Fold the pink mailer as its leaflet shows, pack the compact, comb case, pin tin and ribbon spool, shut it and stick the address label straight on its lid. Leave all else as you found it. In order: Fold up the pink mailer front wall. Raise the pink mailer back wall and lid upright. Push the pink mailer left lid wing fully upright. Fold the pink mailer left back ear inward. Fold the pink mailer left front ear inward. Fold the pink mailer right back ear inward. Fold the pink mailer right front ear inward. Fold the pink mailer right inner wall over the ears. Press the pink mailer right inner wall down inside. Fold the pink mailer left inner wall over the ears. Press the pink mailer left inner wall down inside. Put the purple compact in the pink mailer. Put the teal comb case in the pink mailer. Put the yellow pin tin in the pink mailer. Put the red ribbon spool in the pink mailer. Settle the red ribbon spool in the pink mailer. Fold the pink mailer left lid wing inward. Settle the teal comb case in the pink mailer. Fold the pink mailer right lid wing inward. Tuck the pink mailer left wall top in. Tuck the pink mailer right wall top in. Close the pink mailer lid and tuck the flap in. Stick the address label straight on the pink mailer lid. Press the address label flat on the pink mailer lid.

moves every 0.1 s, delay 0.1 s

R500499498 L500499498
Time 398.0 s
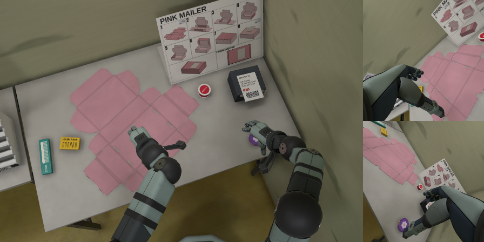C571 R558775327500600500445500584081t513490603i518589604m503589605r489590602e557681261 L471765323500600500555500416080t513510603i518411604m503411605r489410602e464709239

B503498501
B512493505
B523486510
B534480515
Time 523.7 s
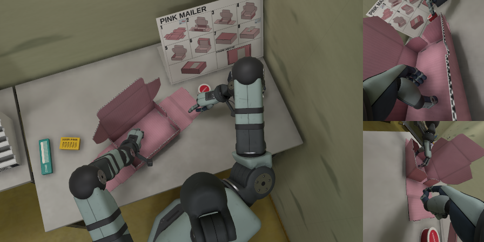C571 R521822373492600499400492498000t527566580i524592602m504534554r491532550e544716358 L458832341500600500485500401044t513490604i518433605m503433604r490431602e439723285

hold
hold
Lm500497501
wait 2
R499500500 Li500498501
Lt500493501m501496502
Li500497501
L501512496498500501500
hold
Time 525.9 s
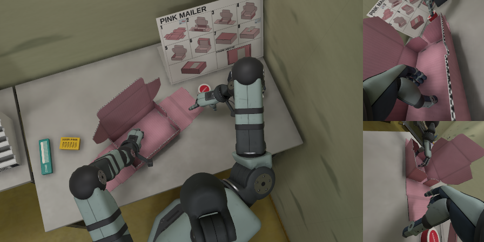C571 R520822373492600499400492498060t513490603i513589604m505537562r491533556e544716358 L458832341500600500485500401044t513489605i518432605m503432605r490431602e439723285

R498502500500503499500t500508500i500491499 Li500496500
R497504501500506498500t500511496i500489495
R496506501499508497500t500511490i500490490
R496507501498508497500t500511488i500491489
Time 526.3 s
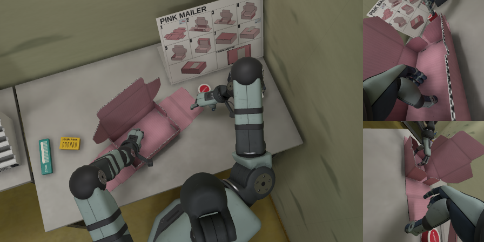C571 R520823374494600500400494504043t513501602i513577601m505537562r491533556e543716358 L458832341500600500485500401044t513489605i518432605m503432605r490431602e440723285

R496507502499508497500t500510491i500491492
R497507502499509497500t500507497i500497499 Lt501497500
R497506501499508497500t500505499i501495499m500500499r500501499
R497507501499508497500t500499499i501497499m500499500r500501500 Li499496500
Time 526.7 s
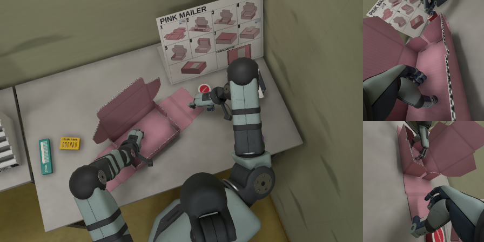C571 R519826374498600498401498516028t513512592i513568593m505537562r491533556e540717358 L458832341500600500485500401044t513489604i518432605m504432605r490431602e440723285

R496507501499508497500t500501499i500499499m500500501
R496507501499508497500t500502499i500499499m500500501
R497506501499509497500t500507498i500493498m500500499r500500499 Lm500496502
R498506501499508497500t500501500i500498500m500500499r500499500
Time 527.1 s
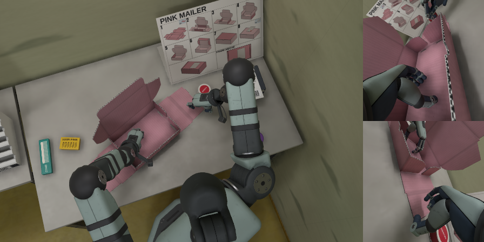C571 R517829375502600496404503528024t513514591i514564591m505537563r491534556e537717358 L458832341500600500485500401044t513489604i517432605m503432605r490431602e440723285

R498504501499505498500t500501500i500498500 Lt501497500
Rt500499501i499502501m500500501 L500512497i500497501m500495502
Lt501497500
Ri500502500
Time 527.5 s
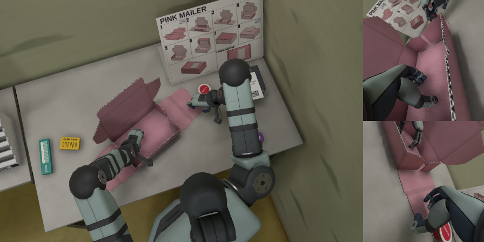C571 R517830375504600495406505534021t513516591i514562591m505536562r491533556e536718358 L458832341500600500485500401045t513489604i517432605m503432605r490431602e439723285

Ri500501500
hold
R500501500i502497502
Ri503495503 Li501498500
Ri503491497
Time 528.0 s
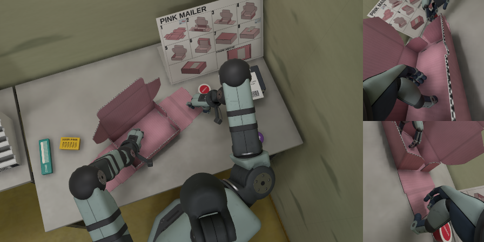C571 R517830375504600495406505534021t513516591i515562593m505536563r491533556e536718358 L458832341500600501485501401044t513489604i517432606m503432605r490431602e439723285

Ri503491497
Ri502491496
Ri501492495 Lt500497500m500494501
Ri500492495
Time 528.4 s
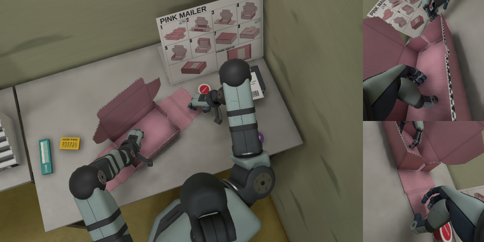C571 R517831375504600495406505534015t513516591i518551589m505536563r491533556e536718358 L458832341500600500485500401045t513489604i518432605m504432605r490431602e439723285

Ri500493494
Ri499493494
Ri499494495 Lm499494502
Ri498494496
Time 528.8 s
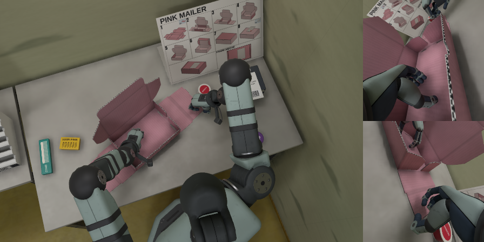C571 R517831375504600495406505534010t513516591i518541581m505536563r491533556e536718358 L458832341500600500485500401045t513489604i518431605m504432605r490431602e439723285

Ri498495497 Li501499500
Ri499495496 Lm499493502
Ri499495496
R499504500i500495496 Lt500496500
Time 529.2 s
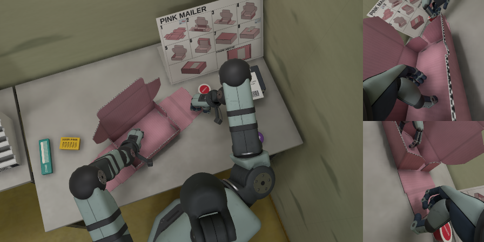C571 R517831375504600495406505534007t513516591i516534577m505536563r491533556e536718358 L458832341500600500485500401045t513489604i518431605m504432605r490431602e439723285

R498510499500501500500i500495496
R498513499i500495496
R499513499i500496496
R500509499 Li500500501
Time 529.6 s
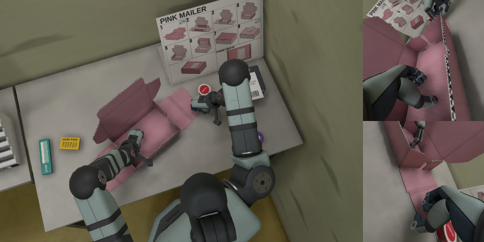C571 R517835375504600495406505535004t513516591i516528572m505536563r491533556e536722360 L458832341500600500485500401045t513489604i518431605m503432605r490431602e440723285

hold
hold
Lm499492502
hold
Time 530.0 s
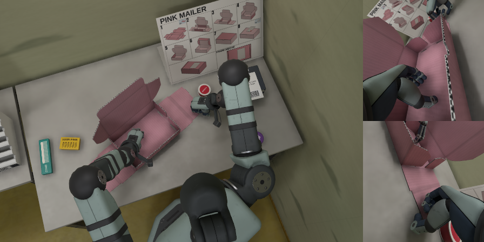C571 R517836374504600495406505535003t513516591i516526570m505536563r491533556e536723360 L458832341500600501485501401045t513489604i518432606m503432605r490431602e439723285

R499501501
R499502501
hold
Lt501495501i501500500
Lm500492501
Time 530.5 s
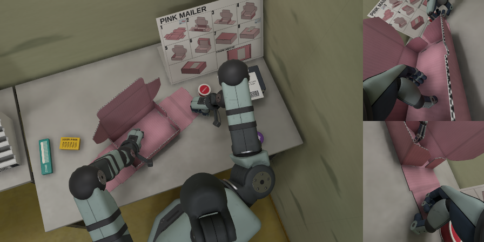C571 R517837374504600495406505535003t513516591i516526570m505536563r491533556e536723360 L458832341500600501485501401045t513489604i518432606m503432605r490431602e439723285

Li500501499
Li500501499m500492501
R499501500 Lt500496500
R498501501
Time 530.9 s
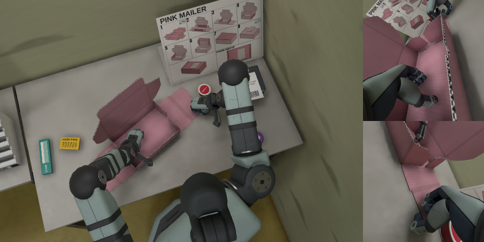C571 R517837375504600495406505535003t513516591i516526570m505536563r491533556e536723360 L458832341500600499485499401044t513489605i518432605m503432605r490431602e440723285

R498502502
R498502502 Lt500497499
R498501502 Li500500501m500493502
R498501502
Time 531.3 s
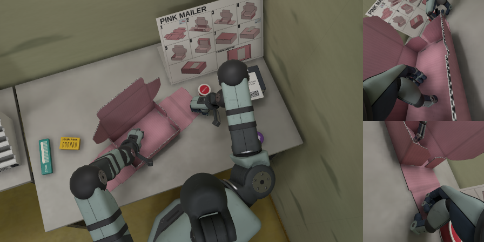C571 R516837375504600495406505535003t513516590i516526570m505536563r491533556e535723360 L458832341500600499485499401044t513489605i518432605m503431605r490431602e440723285

R498502502
R498502502
R498501502
R498502502 Lt501497500m500493502
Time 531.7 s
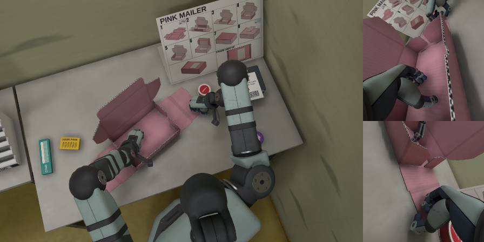C571 R515837376504600495406505535003t513516590i516526570m505536563r491533556e535724360 L458832341500600501485500401044t513489604i518432605m503431605r490431602e439723285

R498502502
R498502502 Li500499500
R497501503
R497502503 Lt500498500
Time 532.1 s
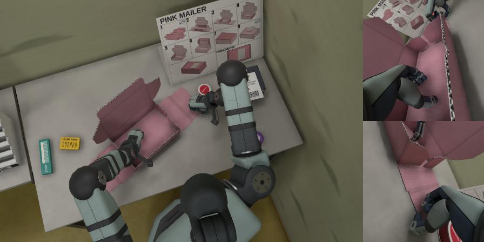C571 R515837376504600495406506535004t514515591i516526570m505536563r491533556e534724360 L458832341500600501485501401044t513489604i518432605m503431605r490431602e439723285

R497502503t499501500
R497501503 Lt500498501
hold
Li500499501
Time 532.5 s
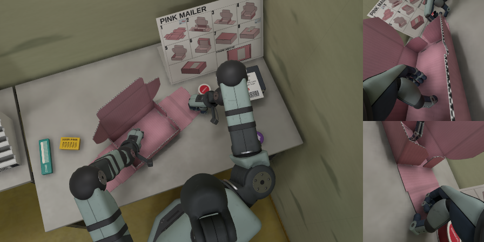C571 R514837377504600495406506535004t514514591i516526570m505536563r491533556e534724360 L458832341500600500485500401044t513489604i518432605m503431605r490431602e440723285

Lt500498500
Lm500494502
hold
Lt500499500
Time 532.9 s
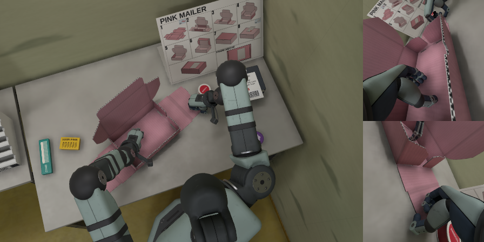C571 R514837377504600495406506535004t514514591i516526570m505536563r491533556e534724360 L458832341500600501485501401044t513488605i518432606m503431605r490431602e439723285

Li500498500
R497501501501500499500
R497499501501500498500
R497498501502500498500 Lt500499500
R498496501503500497500 Li500498500
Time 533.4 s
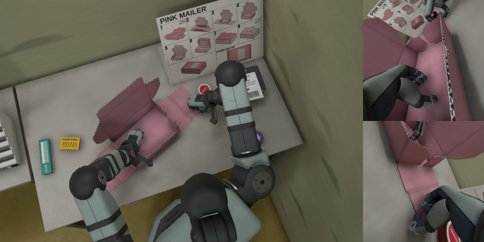C571 R514836377506600496407507535005t514514591i516526570m505536563r491533556e532723359 L458832341500600501485501401044t513489605i517432606m503432605r490431602e439723285

R498495500503500497500
R498495500503499497500 Lt499499500
R498496500503499497500
R498496500503500497500 Li500498499
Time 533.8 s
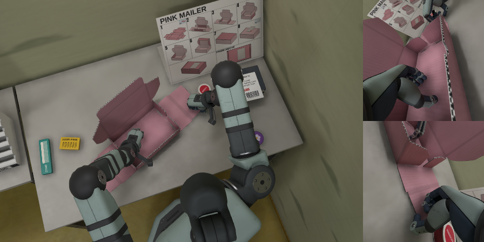C571 R514835377510600500407509535005t514514591i516526570m505536563r491533556e530720358 L458832341500600501485501401044t513489604i517432606m503431605r490431602e439723285

R498495500503500497500 Lt499500500
R498495501503500497500 Lm501495502
R498495500503500497500 Li500501500
R498496500503500497500 Li500501501
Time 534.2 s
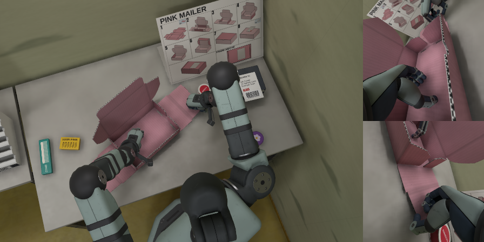C571 R514833378515599504407512536005t514514591i516526570m505536563r491533556e526717355 L458832341500600500485500401045t513489604i518430605m503432605r490431602e440723285

R498496500503500496500
R498495500503500496500
Rt499501499 Lt499499501i500501500m500494502
hold
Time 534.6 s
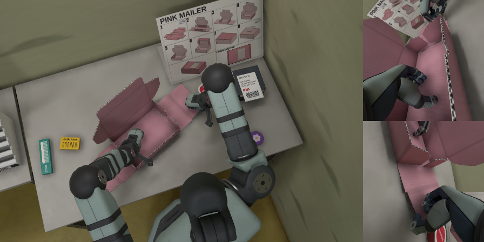C571 R514831377520598508408515536005t514514591i516526570m505536563r491533556e523715352 L458832341500600501485501401045t513489604i517431605m503432605r490431602e440723285

hold
hold
hold
R498498500501500499500
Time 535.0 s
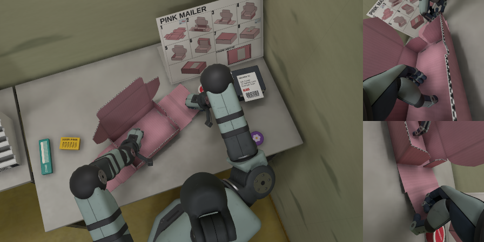C571 R514831377520598508408515536005t514514591i516526570m505536563r491533556e523715352 L458832341500600500485500401044t513489605i517432605m503432605r490431602e440723285

R497494499503500497500 Lt499499500
R496491498505500494500
R496490498506500493500 Lt499500500
R495490498506500493500 Li501501500m501494502
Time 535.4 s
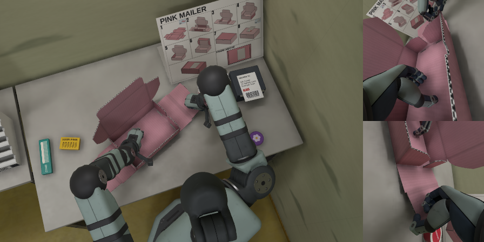C571 R513829377525596513409519537005t514514591i516526570m505536563r491533556e517712347 L458832341499600500485500401044t513489605i517432605m503432605r490431602e440723285

R495490497506500493500
R495489497506500494500 Lt498500500
R495489497506500494500 Li500501500
R495489496506500493500 Lt498500499
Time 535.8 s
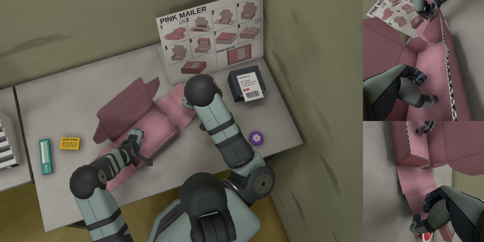C571 R512824376533592521411523539004t514515591i516526570m505536563r491533556e509708338 L458832341500600500485500401044t513489605i518432605m504432605r490431602e440723285

R495490495505500493500
R494490495505500494500
R494491496504500495500
R493491496503500496500
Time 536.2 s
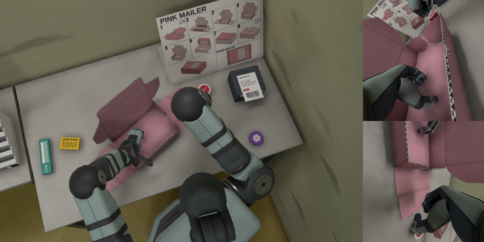C571 R510820375542586528413528541004t513515591i516526570m505536563r491533556e501706328 L458832341500600501485501401045t513490604i518432605m504432605r490431602e440723285

R493491496503500496500 Lm500494502
R493492496504500497500 L501513495t498500501
R493492496503500497500 Li499500501
R492492496502500497500 Lt498500501
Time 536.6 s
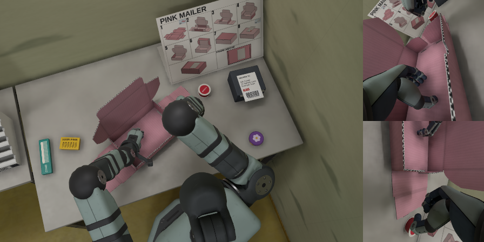C571 R507816373546583533415531543004t513515591i516526570m505536563r491533556e497705319 L458832341500600501485501401045t513489604i518432605m503432605r490431602e440723285

R492493495502500497500 L501513496m500494502
R500500501500500500500 L500500501500500500500i499501500
Lt498501500
Lt500501500i500500499
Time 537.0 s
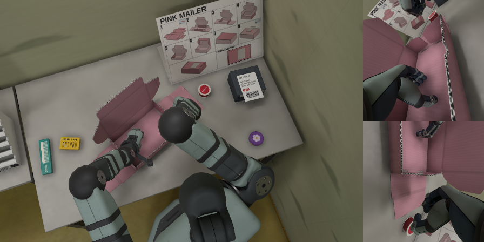C571 R506815373547582532416532543004t513515591i516526570m505536563r491533556e496705318 L458832342500600501485501401046t512489605i517432606m503428607r490431602e440723285

Lt501500500m500501500
Lm500501499
R500499499500500500500 Lm500502499
Lm500503499
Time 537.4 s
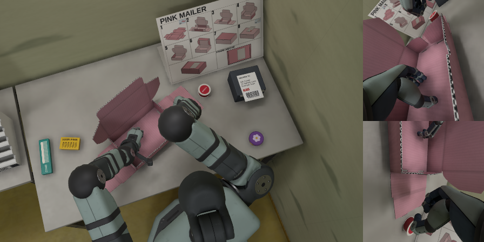C571 R506815373548582532416532543004t513515591i516526570m505536563r491533556e496705318 L458832342500600501485501401046t512490605i517432605m503429606r490431602e440723285

hold
Lm500502499
R503502500498499503500e511497516 Lm500501500
R507506501494499507500e528493536
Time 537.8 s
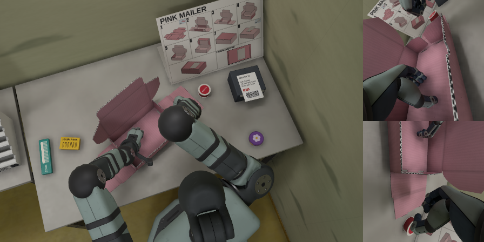C571 R506816373546583531415531542004t513515591i516526570m505536563r491533556e498704320 L458832342500600501485501401045t512489605i517432605m503432605r490431602e440723285

R511510502492499510500
R511511503492499511500
R510510502491498510500
R509510502491498510500 Lt501500499
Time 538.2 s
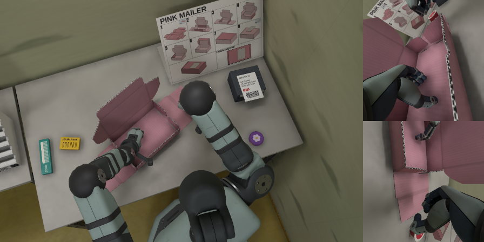C571 R510820374533592521410523537004t513515591i516526570m505536563r491533556e513703337 L458832342500600500485500401045t512490605i517432605m503432605r490431602e440723285

R509511502491498510500
R510511502491498510500
R509512501491498510500
R507513501491498509500 Lt500500501
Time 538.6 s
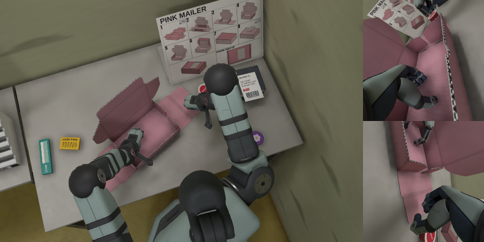C571 R513825374520597511407516533004t513515591i516526570m505536563r491533556e525706347 L458832342500600501485501401045t513490604i517432605m503432605r490431602e440723285

R507513500491497509500
R506513500491497509500
R506515500492498507500
R504518500495499504500
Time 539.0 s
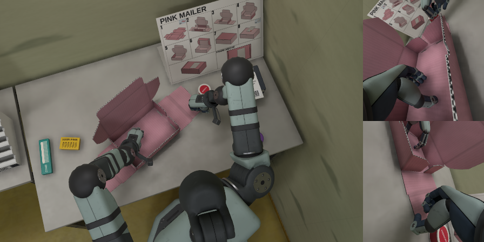C571 R516832375506600497404507527004t513515591i516526570m505536563r491533556e539717358 L458832342500600501485501401045t513490605i517432605m503432605r490431602e440723285

R501514499
R499506498500500501500
R499500498
hold
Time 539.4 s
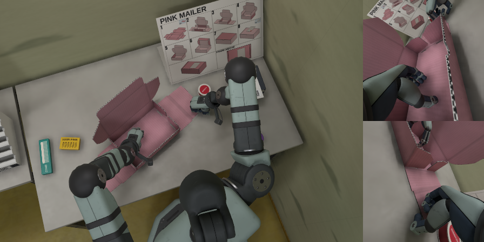C571 R516836375504600495404505527004t513515591i516526570m505536563r491533556e541721360 L458832342500600500485500401045t513490605i517432605m503432605r490431602e440723285

hold
Lt500500499
hold
R500498498
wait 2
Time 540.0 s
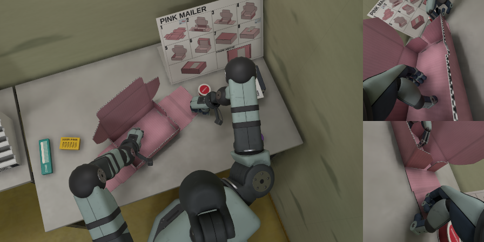C571 R516835374504600495404505527004t513515591i516526570m505536563r491533556e541721360 L458832342500600501485501401045t513489604i517432605m503432605r490431602e440723285

Lt500500501
hold
L500501499
L500504499
L500507498
L500509498
L500511498t500499500
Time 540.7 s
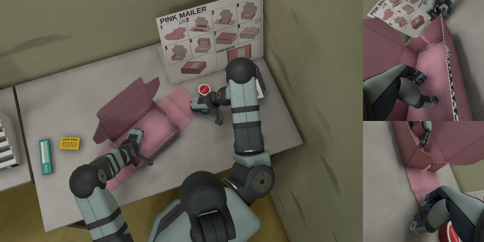C571 R516835374504600495404505527004t513515591i516526570m505536563r491533556e541721360 L458832342500600501485501401046t513491605i517432605m503432605r490431602e440723285

hold
L499512497
Lt500497500
L499512496
Lt500496501i501499501m500498501
hold
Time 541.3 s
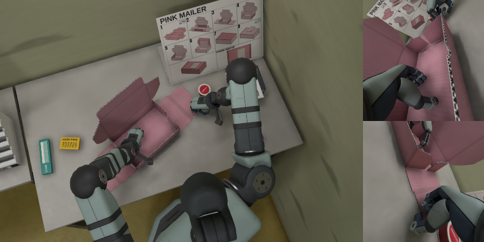C571 R517835374504600495404505527004t513515591i516526570m505536563r491533556e541721360 L458832342500600501485501401046t513491605i518432606m504433605r490431602e440724285

Lt500495501m500497501
Lt499495500
Lt499495500
hold
R499500500 Lt499494500
R498501501
R498503502 Li500499500
R498504503 Lt499494500
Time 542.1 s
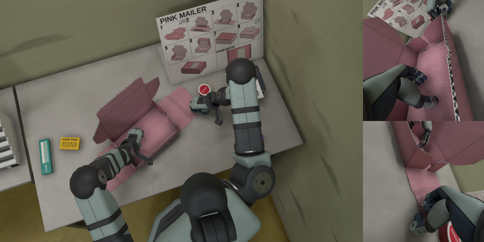C571 R516836375504600495404505527004t513515591i516526570m505536563r491533556e540722361 L458832342500600501485501401046t513491605i518432606m504432605r490431602e440724285

R498503502
Lt499493500
hold
R499500500 Lm499497501
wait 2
Lt499492499
R499501501
hold
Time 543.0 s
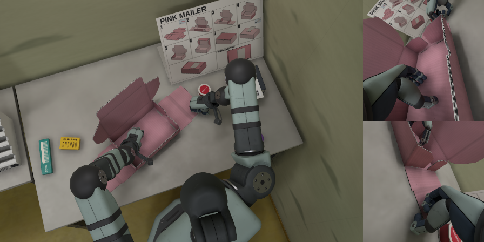C571 R516837375504600495404505527004t513515591i516526570m505536563r491533556e540723361 L458832342500600501485501401046t513490604i517432605m503432605r490431602e440724285

Li501500500
hold
Lt499491500m500498501
hold
R499501501 Li501501500
R498501502
R497501503 Lt498491500
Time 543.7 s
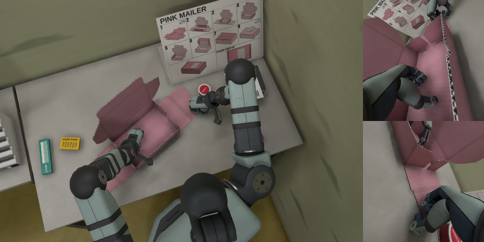C571 R515837376504600495404505527004t513515590i516526570m505536563r491533556e540723361 L458832342500600501485501401046t513490604i518431605m503432605r490431602e440724285

R497501503
R497501502 Lt498490500
R497501502 Li500501500
R497501503
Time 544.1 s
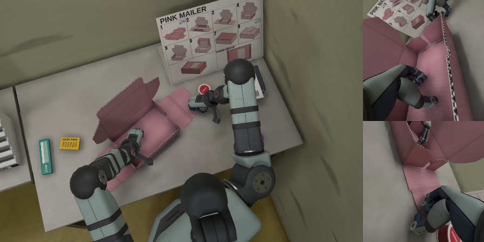C571 R514837377504600495404505527004t513515590i516526570m505536563r491533556e539723361 L458832342500600500486500401046t513490604i518432605m503432605r490431602e440724285

R497501503
R497501503 Li499501500
R497502503 Li499502500
R497502503
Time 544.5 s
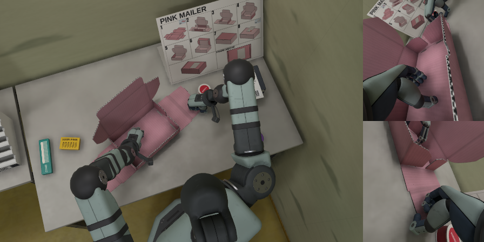C571 R514837377504600495404505527004t515514590i516526570m505536563r491533556e539723361 L458832342500600500486500401045t512490605i518432605m503431605r490431602e440724285

Lt499490500
Lm501499501
hold
R499501501500500500500 Lm501500501
R498500502 Li500499500
R497499503
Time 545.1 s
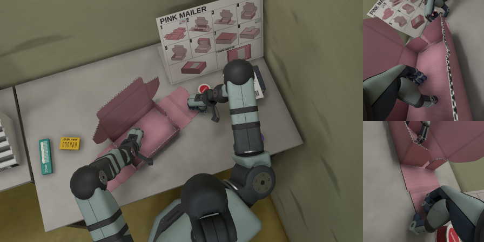C571 R514837378505600495404506527004t515514590i516526570m505536563r491533556e539723361 L458832342500600500486500401044t513489605i517433605m503431605r490431602e440724285

R496496503 Lt498491499
R497493502
R497489501 Lm501500501
R497486501
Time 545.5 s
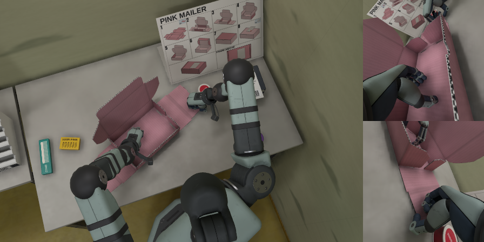C571 R513834378505600495404506527005t515514591i516526570m505536563r491533556e539721360 L458832342500600500486500401045t513489605i517432605m503431605r490431602e440724285

R495483500 Lm501501501
R494480499
R492478497
R491478495 Lt497491499
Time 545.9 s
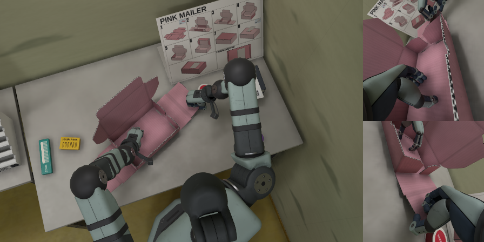C571 R512827378504600495404506527005t514514591i516526570m505536563r491533556e538714356 L458832342500600501486501401045t513489605i517432605m503431605r490431602e440724285

R490479494
R489479493
R488480491 Lm501501500
R487482490
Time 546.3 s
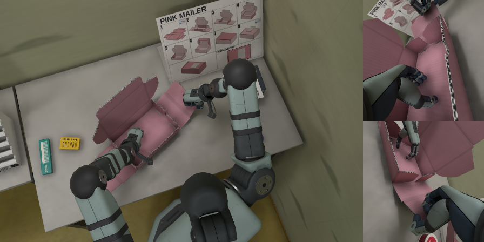C571 R508818374505600495404506527005t514513591i516526570m505536563r491533556e536706351 L458832342500600501486501401045t513489604i517432605m503431605r490431602e440724285

R489488492 Lm501502500
R495495496
Lt497492499i501500500
hold
